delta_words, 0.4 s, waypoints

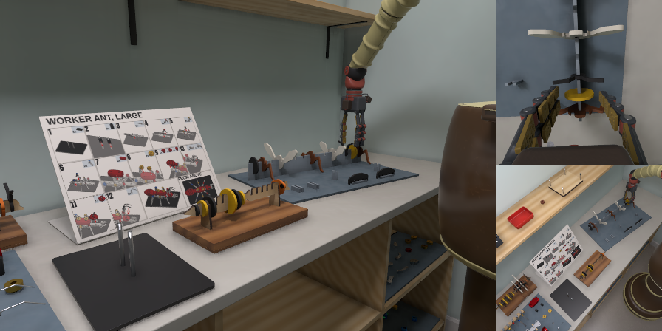R 422 233 1459, 0 100 0, -53 0 85, 69. Base. Camera 338, 0 23 97, 100 0 0

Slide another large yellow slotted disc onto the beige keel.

R down 39 B500500500
